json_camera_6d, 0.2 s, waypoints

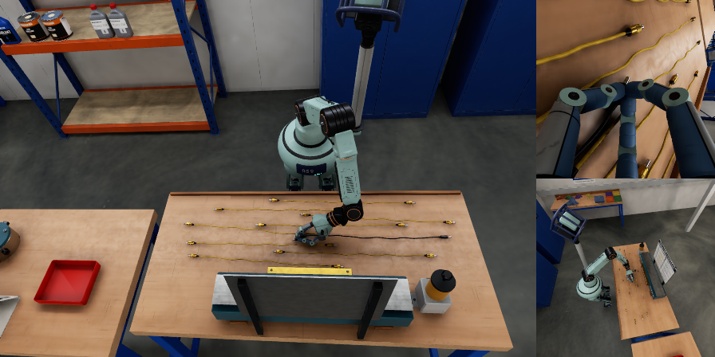R 126 237 1454, -77 49 41, -44 -87 22, 0, tips 0 -9 144, 8 3 144, -4 6 142. Base. Camera 1310, -10 -62 -78
{"arm": {"position": [0.126, 0.237, 1.454], "rotation": [-0.460, 0.012, -0.888, -0.443, -0.870, 0.217], "gripper": 0.000, "thumb": [0.000, -0.009, 0.144], "index": [0.008, 0.003, 0.144], "middle": [-0.004, 0.006, 0.142]}, "base": [0.000, 0.000, 0.000]}

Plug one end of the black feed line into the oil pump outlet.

{"arm": {"position": [0.125, 0.234, 1.451], "rotation": [-0.460, 0.013, -0.888, -0.443, -0.870, 0.217], "gripper": 0.018, "thumb": [0.000, -0.020, 0.147], "index": [0.017, 0.010, 0.146], "middle": [-0.017, 0.010, 0.146]}, "base": [0.000, 0.000, 0.000]}
